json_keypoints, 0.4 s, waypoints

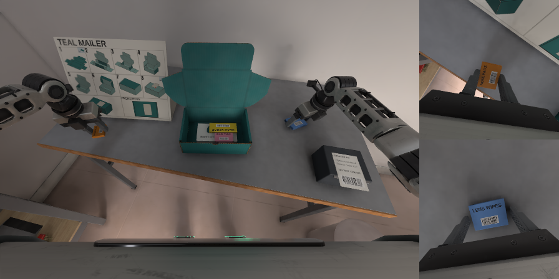R 546 -381 19, 19 8 -98, 36 -93 0, 89. L 460 416 69, 14 3 -99, 23 -97 0, 41. Base. Head 0 56. Camera 111 0 521, 56 0 -83, 0 -100 0
{"right": {"points": [522.5, -390.2, 136.6, 526.5, -330.1, 19.5, 565.4, -431.5, 19.1]}, "left": {"points": [443.9, 411.9, 187.4, 467.2, 386.2, 68.6, 453.5, 445.1, 68.6]}, "base": [0.0, 0.0, 0.000], "head": [-0.002, 0.978]}

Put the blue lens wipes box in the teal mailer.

{"right": {"points": [523.0, -390.0, 134.2, 529.8, -337.3, 17.0, 563.0, -423.7, 16.7]}, "left": {"points": [438.1, 341.4, 206.9, 460.2, 316.8, 88.2, 449.5, 372.4, 88.1]}}
